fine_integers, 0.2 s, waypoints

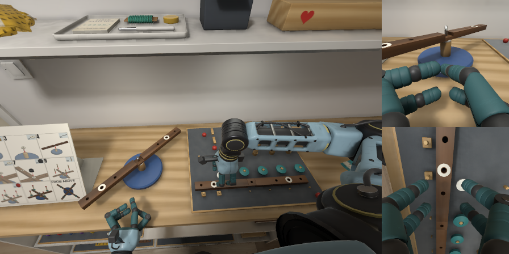R 329 -247 91, 0 1 -100, 95 -30 0, 42, tips 19 -29 131, 19 29 131, -19 29 131, -19 -29 131. L 375 70 72, 94 -34 -5, -34 -94 0, 0, tips 1 0 132, 19 -13 106, -19 -13 105, -19 13 105. Base. Head -24 46. Camera 125 -34 624, 64 -28 -72, -41 -91 0
32921,-24734,9136,-25271,-18594,-145,4207,1887,-2905,13091,1857,2922,13096,-1857,2904,13056,-1857,-2879,13097,37511,7004,7175,20788,-3639,19848,0,117,-18,13231,1857,-1264,10572,-1857,-1270,10540,-1857,1270,10540,0,0,0,-4197,7991

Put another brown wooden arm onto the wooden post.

31089,-28814,6478,-25697,-18058,-29,4183,1887,-2979,13089,1857,2901,13096,-1857,2880,13054,-1857,-2870,13096,37493,6993,7183,20801,-3631,19848,7,155,-9,13278,1857,-1303,10619,-1857,-1310,10563,-1857,1310,10563,-13,1,1,-4188,7992
